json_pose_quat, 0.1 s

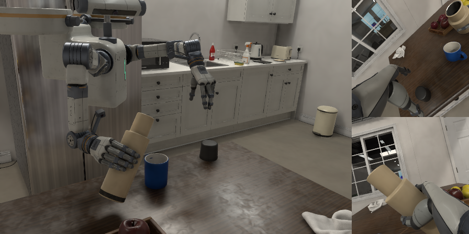R 344 -550 147, 93 4 -38, 25 -82 52, 54, tips 16 13 124, 21 83 125, 4 81 125, -12 83 121, -28 87 109. L 486 -189 231, 0 0 -100, -62 79 0, 96, tips 15 13 123, 24 -106 124, 7 -107 125, -10 -40 66, -22 -39 60. Camera 585 -1290 539, -16 93 -32, 98 18 4
{"right": {"position": [0.344, -0.550, 0.147], "rotation": [0.152, 0.788, 0.259, 0.537], "gripper": 0.054, "thumb": [0.016, 0.013, 0.124], "index": [0.021, 0.083, 0.125], "middle": [0.004, 0.081, 0.125], "ring": [-0.012, 0.083, 0.121], "little": [-0.028, 0.087, 0.109]}, "left": {"position": [0.486, -0.189, 0.231], "rotation": [0.001, 0.327, -0.945, 0.000], "gripper": 0.096, "thumb": [0.015, 0.013, 0.123], "index": [0.024, -0.106, 0.124], "middle": [0.007, -0.107, 0.125], "ring": [-0.010, -0.040, 0.066], "little": [-0.022, -0.039, 0.060]}}

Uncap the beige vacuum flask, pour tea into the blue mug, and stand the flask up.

{"right": {"position": [0.344, -0.549, 0.142], "rotation": [0.179, 0.793, 0.288, 0.506], "gripper": 0.039, "thumb": [0.019, 0.059, 0.111], "index": [0.020, 0.061, 0.123], "middle": [0.004, 0.069, 0.122], "ring": [-0.012, 0.076, 0.120], "little": [-0.028, 0.084, 0.109]}, "left": {"position": [0.486, -0.188, 0.231], "ring": [-0.010, -0.041, 0.066], "little": [-0.021, -0.039, 0.059]}}
